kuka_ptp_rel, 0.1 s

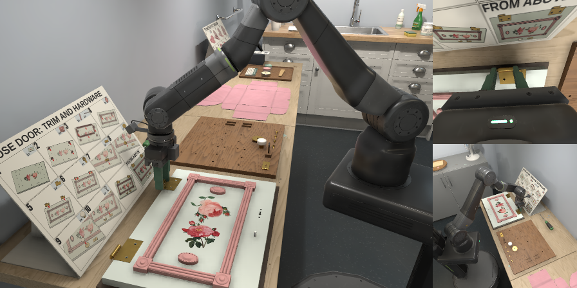R joints -42 56 69 3 52 20, 543 365 23, 0 5 -100, 35 -94 -5, 36. Torso joints 501. Base. Camera -24 922 545, 51 -73 -46, -82 -57 0

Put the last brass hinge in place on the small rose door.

PTP_REL {A1 -0.23, A2 -0.01, A3 0.22, A4 -0.65, A5 -0.15, A6 0.60}
GRIP(1.1)
